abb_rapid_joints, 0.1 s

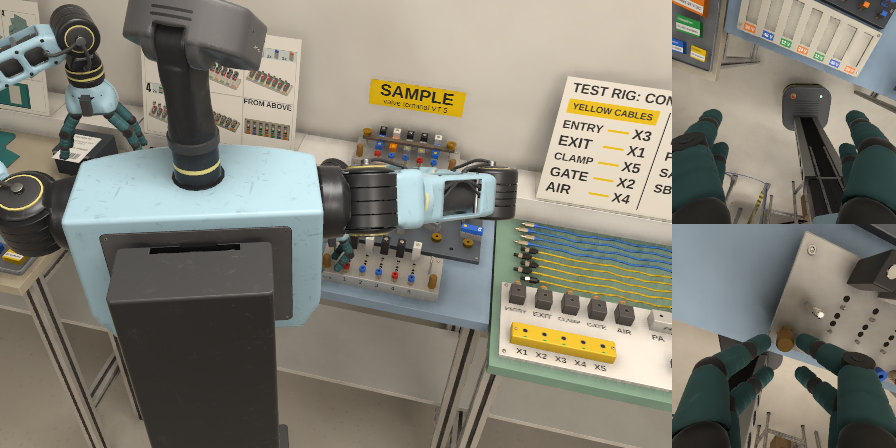R joints 52 66 -82 130 -120 79 -26, 326 -215 51, 1 0 -100, 3 -100 0, 22, tips 19 -19 131, 19 19 131, -19 19 131, -19 -19 131. L joints 104 60 -78 124 -70 106 -23, 362 204 341, 0 0 -100, 0 -100 0, 112, tips 19 66 131, 19 -66 131, -19 -66 131, -19 66 131. Torso joints 798. Base. Camera -620 -89 992, 75 -11 -66, -11 -99 4
T_ROB_R: MoveAbsJ [51.6,66.0,-82.3,130.4,-120.3,79.4,-25.6], vmax, fine, tool0;
T_ROB_R: g_MoveTo 22.1;
T_ROB_R: Set_thumb [18.6,-19.4,130.7];
T_ROB_R: Set_index [18.6,18.9,131.3];
T_ROB_R: Set_middle [-18.6,18.8,130.7];
T_ROB_R: Set_ring [-18.6,-18.5,130.8];
T_ROB_L: MoveAbsJ [104.1,60.4,-77.6,124.1,-69.8,106.1,-22.7], vmax, fine, tool0;
T_ROB_L: g_MoveTo 111.7;
T_ROB_L: Set_thumb [18.6,66.1,131.0];
T_ROB_L: Set_index [18.6,-66.1,131.0];
T_ROB_L: Set_middle [-18.6,-66.1,131.0];
T_ROB_L: Set_ring [-18.6,66.1,131.0];
Set_torso [797.8];
Set_base [0.0,0.0,0.0];

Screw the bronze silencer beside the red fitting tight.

T_ROB_R: MoveAbsJ [53.0,67.2,-83.5,130.3,-119.3,78.3,-44.2], vmax, fine, tool0;
T_ROB_R: g_MoveTo 12.6;
T_ROB_R: Set_thumb [18.6,-14.9,131.7];
T_ROB_R: Set_index [18.6,14.0,131.3];
T_ROB_R: Set_middle [-18.6,14.2,131.6];
T_ROB_R: Set_ring [-18.6,-14.8,131.4];
T_ROB_L: MoveAbsJ [104.0,60.5,-77.6,124.2,-69.9,106.0,-22.7], vmax, fine, tool0;
